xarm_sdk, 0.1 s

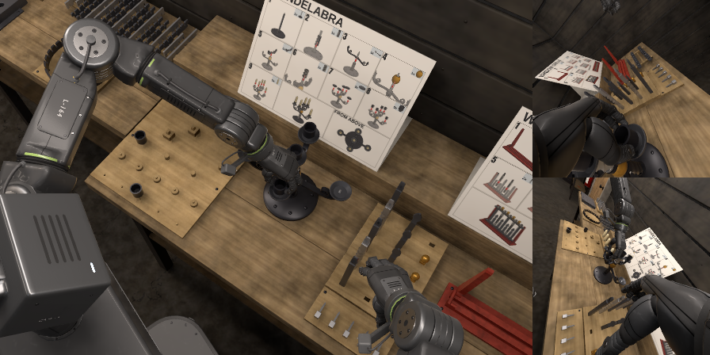R 471 -226 324, 0 0 -100, 44 90 0, 81, tips 13 -10 103, 18 89 104, 3 89 105, -11 90 102, -24 88 86. L 512 86 201, 0 0 -100, -58 82 0, 25, tips 11 -20 104, 20 -58 105, 4 -58 105, -8 -36 47, -18 -35 43. Base. Camera 188 -290 1190, 28 37 -89, 80 -59 1
right.set_servo_cartesian([471.4, -226.0, 323.9, 180.0, -0.1, 153.8])
right.set_gripper_position(850)
right.move_thumb(12.5, -10.3, 103.3)
right.move_index(17.7, 89.0, 104.3)
right.move_middle(3.3, 89.5, 105.3)
right.move_ring(-10.5, 89.9, 102.2)
right.move_little(-23.7, 87.9, 85.8)
left.set_servo_cartesian([512.4, 86.5, 201.5, 179.9, -0.1, -144.6])
left.set_gripper_position(263)
left.move_thumb(11.1, -20.2, 104.4)
left.move_index(20.4, -58.0, 104.9)
left.move_middle(3.9, -57.5, 105.2)
left.move_ring(-8.1, -35.7, 46.9)
left.move_little(-18.2, -35.4, 42.9)
base.move(0.0, 0.0, 0.0)

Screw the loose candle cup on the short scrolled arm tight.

left.set_servo_cartesian([511.6, 86.4, 207.4, 179.9, -0.2, -143.7])
left.set_gripper_position(258)
left.move_thumb(11.5, -21.7, 104.1)
left.move_index(20.0, -58.3, 104.8)
left.move_middle(3.6, -57.3, 105.0)
left.move_ring(-8.1, -35.8, 46.6)
left.move_little(-17.8, -35.0, 42.9)
base.move(0.1, 0.0, 0.0)
